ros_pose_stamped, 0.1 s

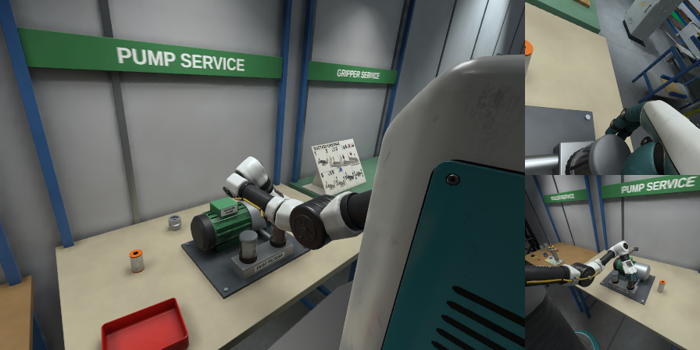R 522 -350 133, 0 0 -100, -59 -80 0, 54, tips 15 10 124, 23 79 126, 6 80 126, -10 40 66, -22 39 59. Base. Camera 8 216 593, 69 -64 -35, -67 -74 4
pose: {position: {x: 0.5219, y: -0.3500, z: 0.1332}, orientation: {x: 0.950, y: -0.312, z: -0.001, w: 0.001}}
gripper: {position: 0.0540}
thumb: {thumb_x: 0.0155, thumb_y: 0.0100, thumb_z: 0.1245}
index: {index_x: 0.0234, index_y: 0.0785, index_z: 0.1258}
middle: {middle_x: 0.0061, middle_y: 0.0796, middle_z: 0.1259}
ring: {ring_x: -0.0100, ring_y: 0.0399, ring_z: 0.0660}
little: {little_x: -0.0217, little_y: 0.0394, little_z: 0.0592}
base: {forward: 0.0000, left: 0.0000, turn_left: 0.000}

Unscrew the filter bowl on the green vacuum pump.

pose: {position: {x: 0.5227, y: -0.3497, z: 0.1332}, orientation: {x: 0.970, y: -0.241, z: -0.002, w: 0.001}}
gripper: {position: 0.0515}
thumb: {thumb_x: 0.0153, thumb_y: 0.0101, thumb_z: 0.1244}
index: {index_x: 0.0234, index_y: 0.0725, index_z: 0.1258}
middle: {middle_x: 0.0061, middle_y: 0.0798, middle_z: 0.1251}
ring: {ring_x: -0.0100, ring_y: 0.0398, ring_z: 0.0660}
little: {little_x: -0.0211, little_y: 0.0392, little_z: 0.0583}
base: {forward: 0.0000, left: -0.0002, turn_left: 0.000}
